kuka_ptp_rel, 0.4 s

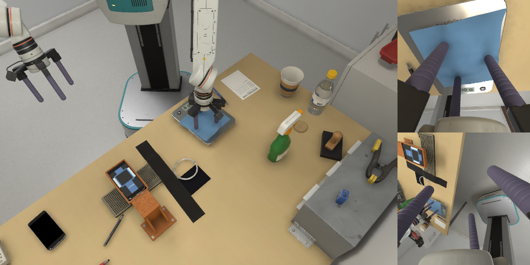R joints 121 58 68 116 81 73 -159, 594 -166 240, 30 30 -91, 29 -93 -22, 116. L joints 137 13 -3 112 -10 -29 64, 538 324 31, 0 0 -100, 79 -61 0, 81. Torso joints 655. Camera 1229 370 980, -55 -6 -83, -6 100 -3

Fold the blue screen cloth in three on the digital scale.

L: PTP_REL {A1 -0.50, A2 -0.07, A3 1.11, A4 -0.84, A5 -1.17, A6 -0.97, A7 -2.07}
L: GRIP(83.7)
